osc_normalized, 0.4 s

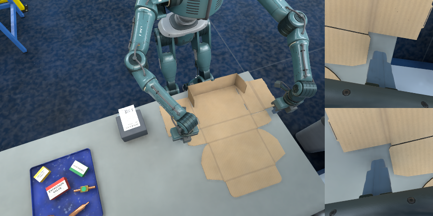R 591 -272 33, -1 0 -100, 6 100 0, 0. L 621 212 34, 1 0 -100, 7 100 0, 0. Base. Camera 781 -430 876, -39 13 -91, 33 94 -1

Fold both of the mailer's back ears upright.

[0.003, -0.001, -0.123, 0.000, 0.000, 0.000, 1.00, 0.003, 0.004, -0.125, 0.000, -0.015, 0.001, 1.00, 0.000, 0.000, 0.000]
